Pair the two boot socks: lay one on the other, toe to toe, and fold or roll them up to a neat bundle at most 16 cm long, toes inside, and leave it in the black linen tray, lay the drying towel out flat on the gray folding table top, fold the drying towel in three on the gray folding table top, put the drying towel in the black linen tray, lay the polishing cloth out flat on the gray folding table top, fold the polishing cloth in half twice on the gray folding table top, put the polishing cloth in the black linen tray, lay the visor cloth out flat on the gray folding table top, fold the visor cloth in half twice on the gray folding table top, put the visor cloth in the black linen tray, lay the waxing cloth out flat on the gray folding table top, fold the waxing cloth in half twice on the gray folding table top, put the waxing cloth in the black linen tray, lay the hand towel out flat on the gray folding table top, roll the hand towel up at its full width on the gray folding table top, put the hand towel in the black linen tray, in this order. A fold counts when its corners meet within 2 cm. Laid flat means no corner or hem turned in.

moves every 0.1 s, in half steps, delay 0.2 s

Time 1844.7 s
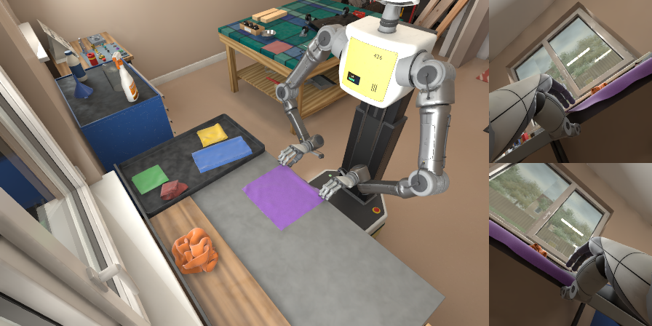C547 R533769497429550451460414470041t514522634i525579635m507579635r488580631e545723599 L573767446430548447538587529041t514478634i525421635m506421636r489420631e658717419

R508488506i500495500m500495500r500496500 L505488503t501496500i500505500m500506500r500505500
R510492507t501503500i500495500m500495500r500496500 L503490502t501496500i500505500m500506500r500505500
R510494507t501503500i500495500m500495500r500496500 L503492502t501496500i500505500m500506500r500505500
Rt501504500i500495500m500495500r500496500 Lt501496500i500505500m500506500r500505500
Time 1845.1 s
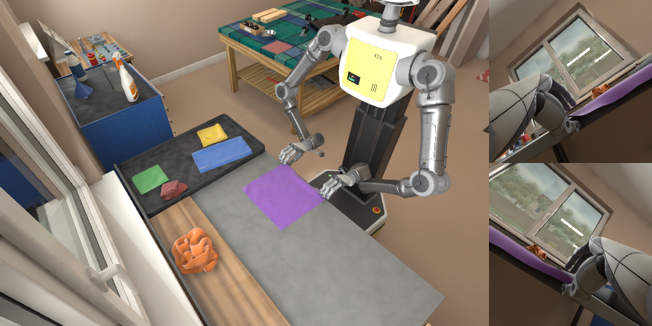C547 R534766498429550451460414470029t515527634i525573635m507573635r488575631e545722600 L574764447430549447539587530029t515473634i525427635m506429636r489427631e658717418

R505498503i500495500m500495500r500496500 L503498502t501496500i500505500m500506500r500505500e510502502
Rt501504500i500495500m500495500r500496500 Lt501496500i500505500m500506500r500505500
Rt501504500i500494500m500495500r500496500 Lt501496500i500505500m500506499r500505500
Ri500494500m500494500r500496500 Lt501496500i500505500m500506499r500505500
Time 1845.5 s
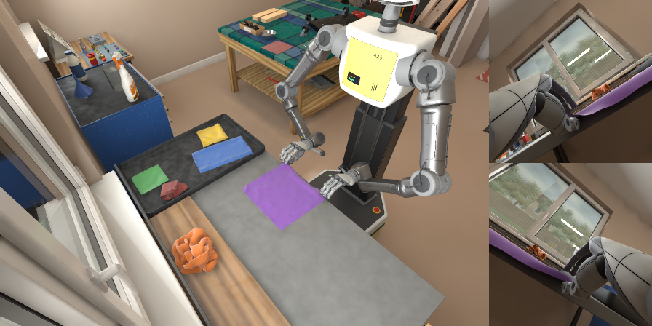C547 R535766499429550451460414470019t515531634i525567636m507567636r488570631e545722601 L574763447430548447538587529017t515468634i525433635m506436636r489433631e659717418

Rt501504501i500494500m500494500r500496500 Lt501496500i500506500m500506500r500505500
Ri500494500m500494500r500496500 Lt501496500i500506500r500505500
Rt501504500i500494500m500494500r500496500 Lt501496500i500506500m500505500r500505500
Rt501506500i500494499m500494500r500496500 Lt501496500i500506499m500504499r500505500
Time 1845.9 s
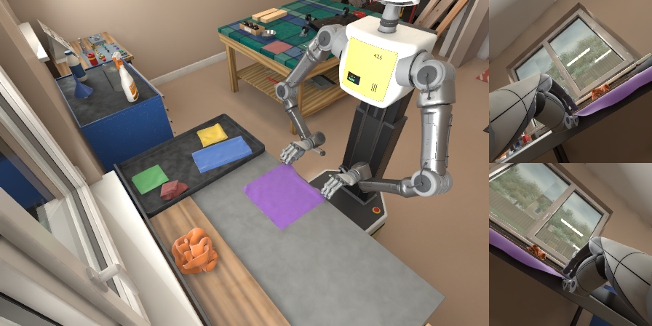C547 R535766499429550451460414470008t516535634i525560636m507560636r489565631e545722601 L574763447430548447539587529006t516463634i525440636m506443635r489439631e660717419

Rt501506500i500494499m500495500r500496500 Lt501496500i500506498r500506500
Rt501506500r500496500 Lt501495500i500504499m500503499
Rt501508499m500497499r500495500 Lt501494500
Rt501508498m500496498r500494500 Lt501493499
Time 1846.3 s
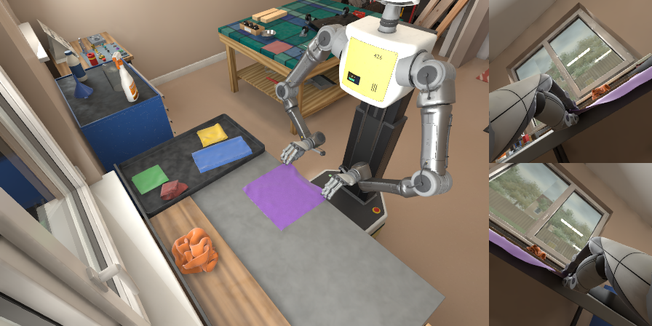C547 R535766499429550451460413470000t516538635i525555636m507554636r489560631e545722601 L574763447430548447538588529000t517461635i526447635m507446636r489445632e660717419

Rt502515495i498493497m499495497r500494500 Lt501494499
Rt503522492i497490496m499493496 Lt502487496i497506498m499506498
Rt503525491i496488495m499492496 Lt502481493i496510496m499508496
Rt503525491 Lt503476491i496512495m499509496
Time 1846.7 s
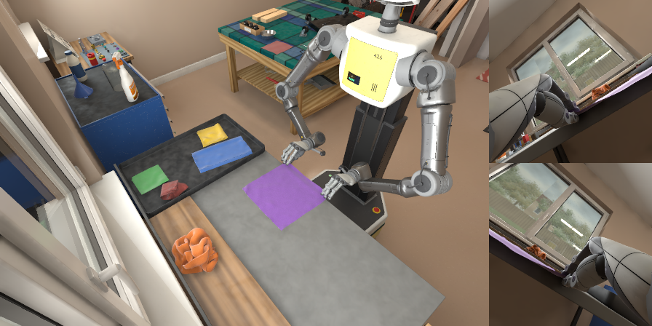C547 R535766499429550451460413470000t516539636i526553635m507553637r489553631e545722601 L574763447430548447538588529000t517460636i526446636m507446637r489448632e660717419

R502500501t503525491 Lt503476491
Rt503524491 Lt503477492
Rt503524491 Lt503477492
Rt503524491 Lt503477492
Rt503524491 Lt503477491
Rt503524491 Lt503477491
R500494500501500498500t503524491 L500494500501500498500t503477491
R500484500503500495500t503524491 L500484500503500495500t503477491
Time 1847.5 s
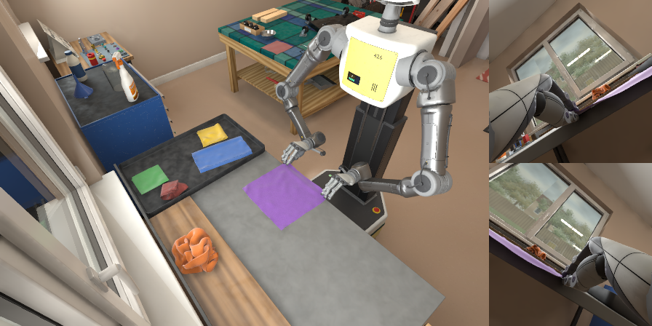C547 R535766499429550450460413470000t517540635i525552635m507553636r489551631e545722601 L574763447430548447538588529000t517459635i525446636m507446637r489448632e660717419

R498472499506500492500t503524491 L498472499506500492500t503477491
R498458499508500489500t503524491 L497460498508500489500t503477492
R495450497510500485500t503524491 L493452495510500485500t503477492
R490446493514500480500t503524491e475480514 L489448492514500480500t503477492
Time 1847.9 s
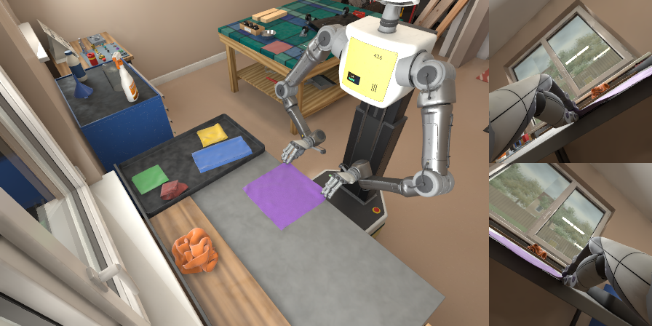C547 R535763498431554452457416468000t517540635i525552635m507553636r489551631e544721603 L574760447432552449541585532000t517459635i525446636m507447637r489448632e660715417

R485446490516500477500t503524491 L484446488516500477500t503477491
R479448488516500477500t503524491 L480448486516500477500t503477491e492462463
R474450484516500477500t503524491 L479452485516500477500t503477491
R473452483518500478500t503524491 L474454482516500477500t503478491
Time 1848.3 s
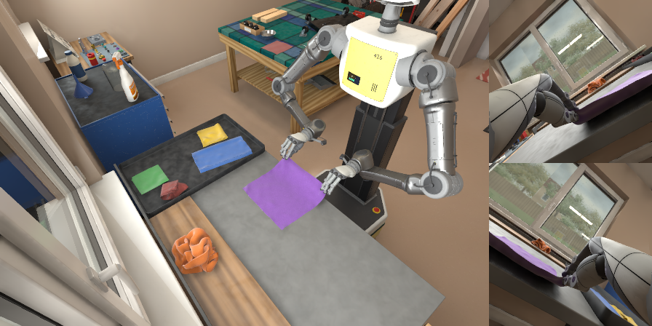C547 R533753497440568458445427460000t517540635i525552635m507552636r489551631e539717606 L571750445440566455553575540000t517458635i526445636m507447637r489448632e662709410

R471456482518500478500t503524491e465482480 L472456480516500477500t503478491
R471458479516500477500t503524491 L469458478516500477500t503478491
R469462478516500477500t503523491 L467462477516500477500t503478491e471456468
R467466477516502477500t503523491 L467464477516500477500t503478491
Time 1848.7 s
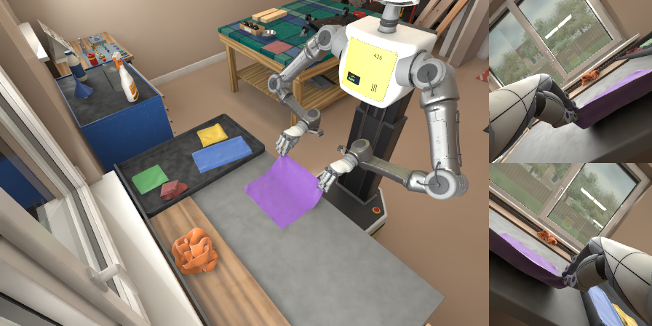C547 R528744494452582468434443451000t517540635i525552635m507552636r489551631e533713604 L566741441453581464564559549000t517458635i526445636m507447637r489448632e659701403

R466468479519502477500t503523491 L466468476517500475500t503478491
R465472477519500477500t503523491e452470457 L466472476517500475500t503478492
R464474475517500475500t503523491 L464474475517500475500t503478492
R463478476518500474500t503523491 L462478474518500474500t503478492e460446474
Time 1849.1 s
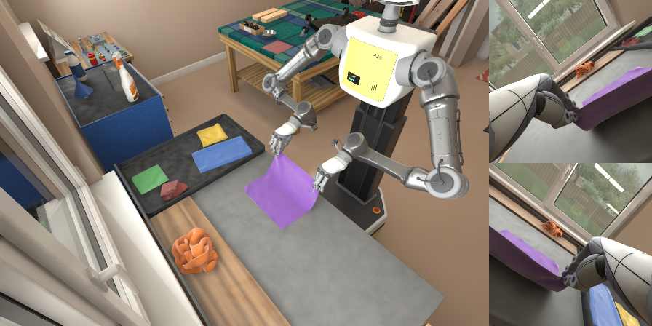C547 R522738489468592479425462445000t517541635i525552635m507552636r489551631e525709597 L559735436468592475573540555000t517458635i526446636m507447637r489448632e653692397

R463482476518500474500t503523492 L462482474518500474500t503478491
R462486474518500474500t503523492 L462486474518500474500t503478491
R461492472517500475500t503523492 L462492474517500475500t503478491
R459500471517500480500t503523491e468466458 L461500472515500479500t503478492e460460491
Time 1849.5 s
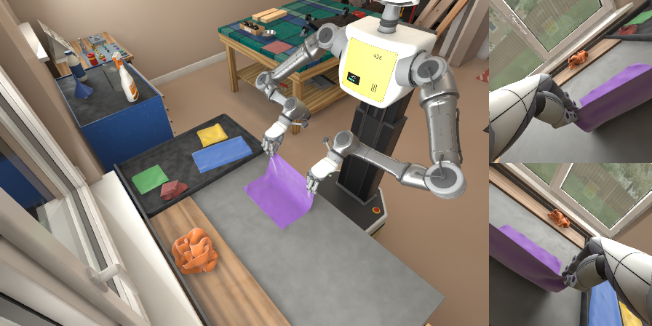C547 R515734484486599492421484441000t517541635i525552635m507552636r489551631e516702588 L551731430486598488579518559000t517458635i526445636m507447637r489448632e645682392

R458508473515500482500t503522491 L458508473515500482500t503478492
R456514472513500482500t503522492 L459514471514500483500t503478492
R458518473511500481500t503522492 L461516472513500482500t503478491
R461522475513500482500t503522492 L462518474513500482500t503478491
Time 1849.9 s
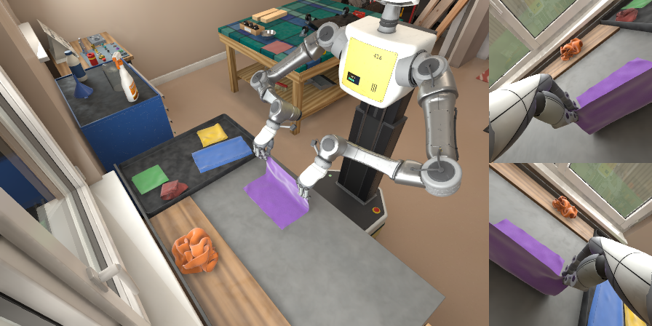C547 R507734478502600505420505441000t517542635i525553635m507553636r489551631e510696579 L543732425503600501580497560000t517458635i526445636m507447637r489448632e637674390

R463522476512500484500t503522492 L463520476513500482500t503478491
R467526477512500484500t503522492 L466526476512500484500t502478491
R469530478512500484500t503522492 L469530478510500485500t502478492
R471532479510500485500t502522492 L469532478510500485500t502478492
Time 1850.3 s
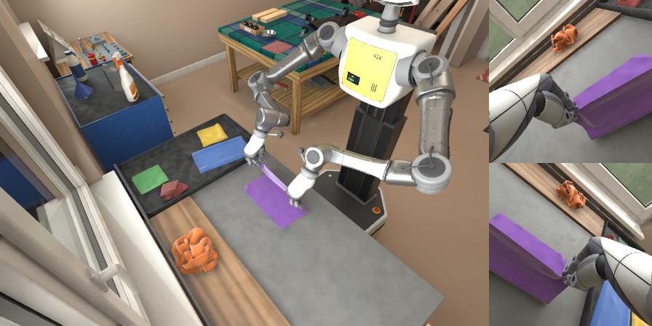C547 R499739473516598515421522442000t517542635i525553635m507553636r489551631e507692570 L534736419517598511579480559000t517458635i526445636m507447637r489448632e628671391

R469534481510500485500t502522492 L468534480512500484500t502478492
R471536482510500485500t502522492 L469534481510500485500t502478491i496514494
R474538482510500485500t502522492 L472534480510500485500t502478491e448502529
R475538483510500485500t502522492 L475538483510498485500t502478491
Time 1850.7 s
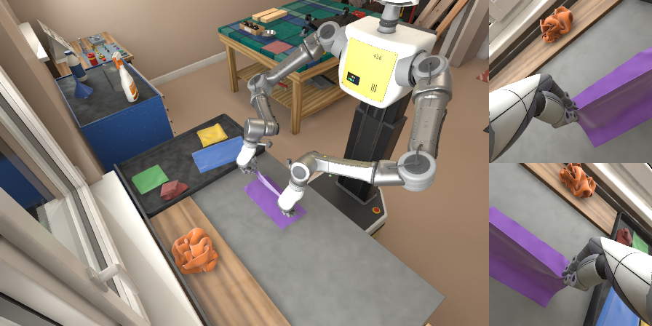C547 R493746468528593524425537445000t517542635i525553635m507553637r489551631e507690561 L528744414529594520575465556000t517458635i526445636m507447637r489448632e619672395

R475536483510500485500t502522492 L475538483509498487500t502478492
R477538484510500485500t502522492 L479542485509500487500t502478492
R479536485511500488500t502521492 L482538485509500487500t502479492
R484530488509500491500t502521492 L485530490508500489500t502479492
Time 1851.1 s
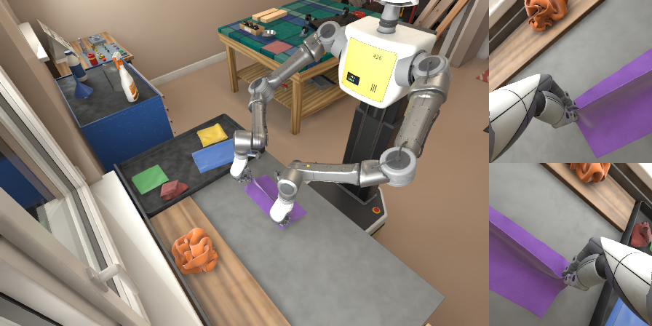C547 R487754464539586532431550448000t517542635i525553635m507553637r489551631e509689549 L522752410539588528570452553000t517457635i526445636m507447637r489448632e608673402

R490520493505500493500t502521492 L492518494503500492500t502479492
Rt502521492 Lt502479492
Rt502521492 L503498502500500500500t502479492
R503496502t502521492 L504496501t502479492
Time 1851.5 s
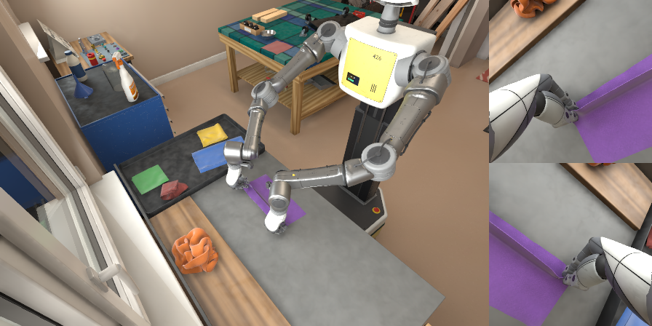C547 R484761462547580537436560452000t517542635i525552635m507553637r489551631e512686536 L518759408546582534565443549000t517457635i526445636m507447637r489448632e598676410

Rt502521492 Lt502479492
Rt502521492 Lt502479492
Rt502521492 Lt502479492
Rt502521492 Lt502479492
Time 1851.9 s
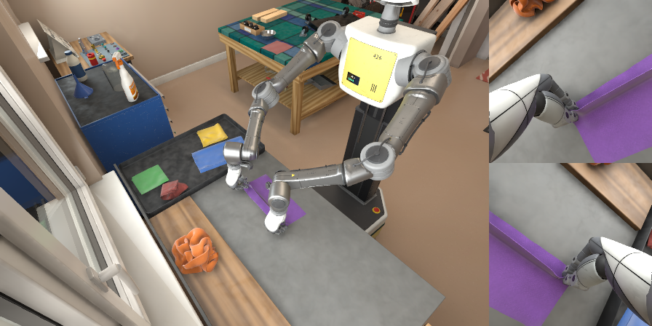C547 R484761462546580537435559452000t517542635i525552635m507553637r489551631e513687536 L519759408547582534565442549000t517457635i526445636m507447637r489448632e598676411

Rt502521492 Lt502479492
R504496505t502521492 L503496502t502479492
Rt502521492 Lt502479492
Rt502521492 L503496502t502479492
R503498502t502521492 Lt502479492
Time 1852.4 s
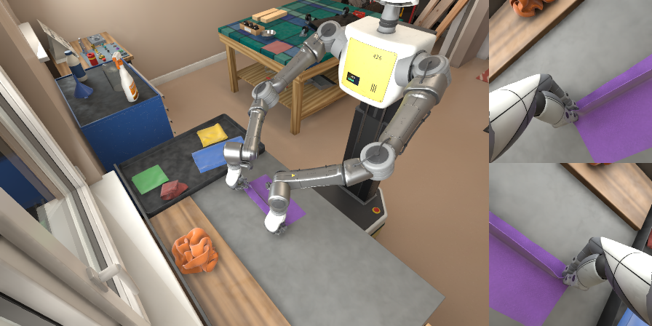C547 R484761462546581537435559452000t517542635i525552635m507553637r489551631e512687536 L518759408546582534565442549000t517457635i526445636m507447637r489448632e598676411

Rt502521492 Lt502479492
Rt502521492 L503498502t502479492
Rt502521492 Lt502479492
Rt502521492 Lt502479492
Rt502521492 Lt502479492
Rt502521492 Lt502479492
Rt502521492 Lt502479492
Rt502521492 Lt502479492
Rt502521492 Lt502479492
Rt502521492 Lt502479492
Rt502521492 Lt502479492
Rt502521492 Lt502479492
Rt502521492 Lt502479492
Rt502521492 Lt502479492
Rt502521492 Lt502479492
Rt502521492 Lt502479492
Rt502521492 Lt502479492
Rt502521492 Lt502479492
Rt502521492 Lt502479492
Rt502521492 Lt502479492
Rt502521492 Lt502479492
Rt502521492 Lt502479492
Rt502521492 Lt502479492
Rt502521492 Lt502479492
R502496501499500502500t502517493i498492496m499496496r500503501 L502496501499500502500t502483493i497511496m500505496r500498500
R498494499497500505500t500504497i501507501m500507499r500509500 L500494500497500505500t500497497i499499499m500493499r500489501
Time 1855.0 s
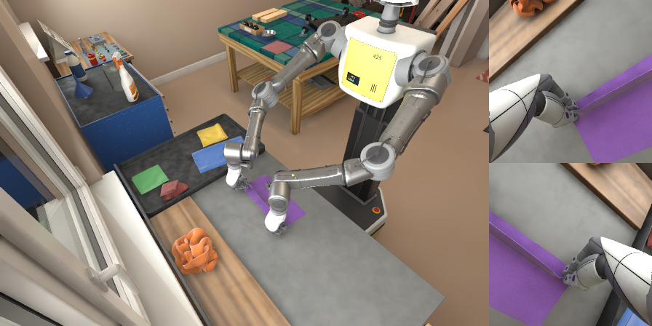C547 R484761462546581537435559452000t517542635i525552635m507553637r489551631e512687536 L519759408546582534565442549000t517457635i526445636m507447637r489448632e598676411

R495492497494500508500t498489499i500516501m500514500r500522502 L498492496494500508500t498511499i500486500m500485499r500483501
R493492495491500513500t497484500i500519501m500516500r500516500 L495492494491500513500t498515499i500482500m499481499r500479501
R491494496488500516500t497483501i499517500m499514500r500509499e493502520 L492492494488500516500t497515500i500482499r500488499
R492494497487500518500t499492500i500507499r500505499 L495494494486500517500i499491499r500494499
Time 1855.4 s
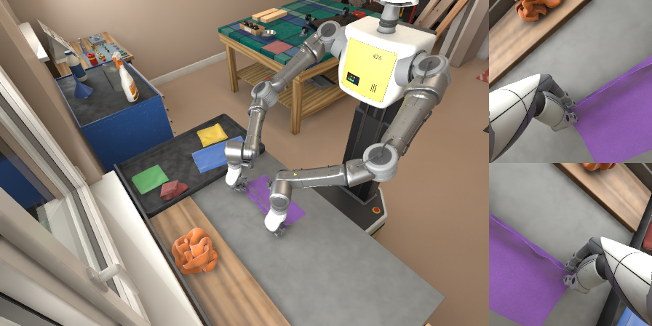C547 R483760461543584535433555450007t517539634i525563636m507563636r488566632e512687538 L518758407543585531568447551007t517461634i525439637m507437636r489435632e600675409

R495496497487500518500 L495496497487500518500t500502500
R498498499487500518500m500501500 L497498500487500518500t500500501
R498500499486500517500 L497500500487500518500e520506489
R498500499486500517500 L498500499487500518500
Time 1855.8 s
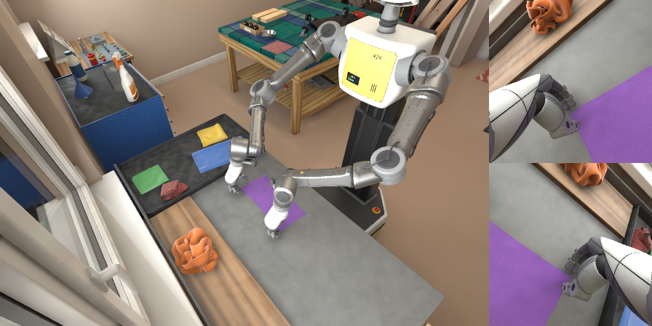C547 R480760459531591527427541446029t515528634i525574635m506573636r488574631e510689544 L516757405532592522573461555030t515473634i524426636m506426635r489426632e605676405

R500502500487500518500 L500502500487500518500
R500502500487500518500 L500504500489500519500
R499504502487500518500 L500504500489500519500
R500504500487500518500 L500502500487500518500
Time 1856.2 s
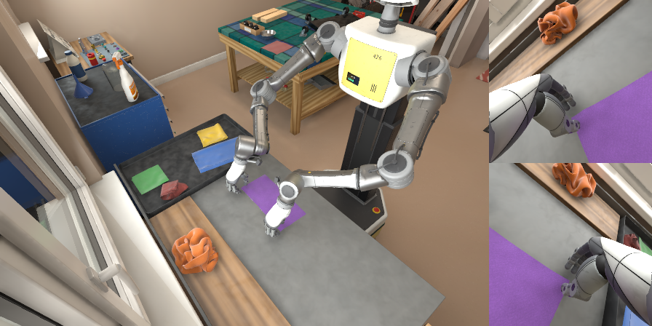C547 R479761458519597518422526442030t515527634i525574635m506573636r488574632e511692551 L515758405520597513578476558030t515472635i524426636m506426635r489426632e610678403

R500504500486500517500 L500504500487500518500
R500506500486500517500 L500506497487500518500
R497506500488500516500 L501508498488500516500
R500504500492500511500 L500506500491500513500
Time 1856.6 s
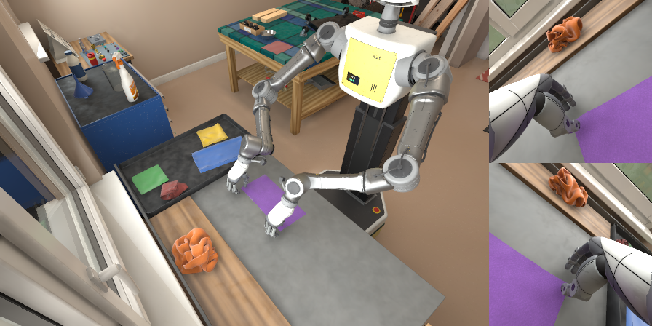C547 R478762458506599508420510441030t515527634i525574635m506573636r488574632e512697556 L514759404507600504580492560030t515472635i524426636m506426635r489426632e616682402

R500502500495500507500 L500504500
R502500501498500503500
L502500501499500502500
hold
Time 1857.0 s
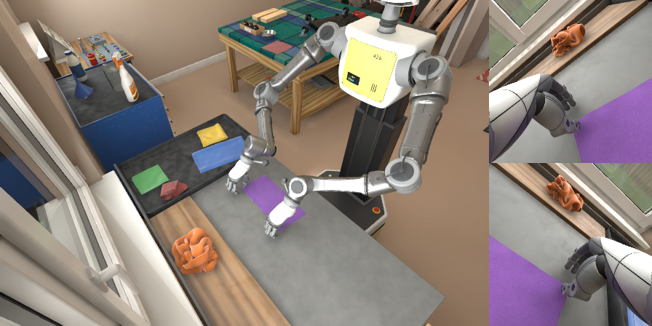C547 R477763457499600503420501440030t515527634i525574635m506573636r488574632e514700559 L513760404500600499580501560030t515472635i524426636m506426635r489426632e619686403

hold
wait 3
R500500500 L500498500
hold
L500498500
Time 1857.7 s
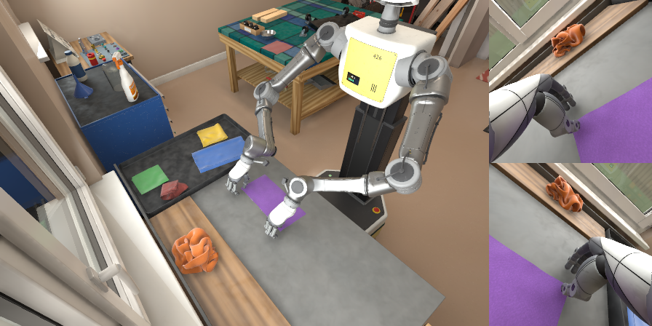C547 R477763457499600503420501440030t515527634i525574635m506573636r488574632e514700559 L513761404499600498580502560030t515472635i524426636m506426635r489426632e619687403

hold
hold
R500486503 L502486501
R500474503 L504474501
R502460504500494500500e481478506 L505460496e499474484
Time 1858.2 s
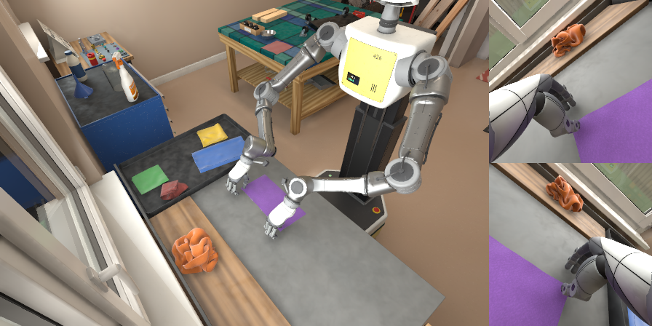C547 R477763457499600503420501440030t515527634i525574635m506573636r488574632e515700559 L513761403499600498580502560030t515472635i524426636m506426635r489426632e619687403

R503452507500488500500 L507452493
R504446508500484500500 L514448490
R506448512500480500500 L520450489
R511452515500476500500 L529452486
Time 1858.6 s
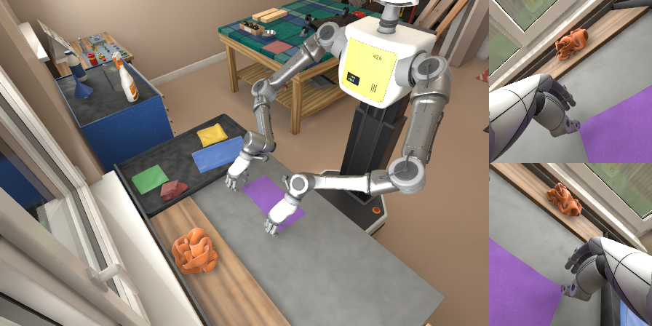C547 R477756458499600502422500437030t515527634i525574635m506573636r488574632e511697562 L514753402499600498580502560030t515472635i524426636m506426635r489426632e620682399

R513456519500478500500 L535456485
R515464518501482498500 L534466487
R511474515500486497500 L527476490
R506486509 L516486494
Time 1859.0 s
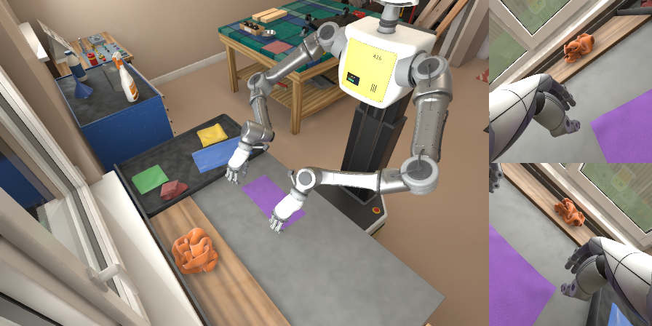C547 R479746461497600502433500426030t515527634i525574635m506573636r488574632e507691568 L519744399499600498580502560030t515472635i524426636m506426635r489426632e626677394

hold
R500498500500500500500
hold
hold
